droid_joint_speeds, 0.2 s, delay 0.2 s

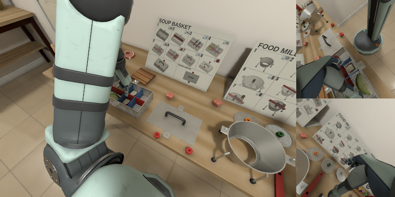R joints 170 36 22 107 44 -22 -30, 501 -288 258, 0 0 -100, 100 0 0, 81, tips 13 -10 103, 18 89 104, 3 89 105, -11 90 102. L joints 151 -3 -52 117 -43 -47 -88, 326 385 128, -25 43 -87, -23 84 48, 61, tips 12 10 103, 13 -89 104, 5 -37 62, -8 -33 56. Torso joints 680. Base. Head 38 52. Camera 112 45 546, 48 37 -79, 61 -79 0

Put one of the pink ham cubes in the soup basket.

[0.01, 0.00, 0.00, 0.01, 0.00, 0.00, 0.00, 0.00, 0.000, 0.000, 0.000, 0.000, 0.000, 0.000, 0.000, 0.000, 0.000, 0.000, 0.000, 0.000, -0.04, 0.23, 0.48, -0.34, -0.18, 0.08, 0.32, 0.25, 0.000, 0.000, 0.000, 0.000, 0.000, 0.000, 0.000, 0.000, 0.000, 0.000, 0.000, 0.000, 0.000, 0.000, 0.000, 0.00, 0.00, 0.00]
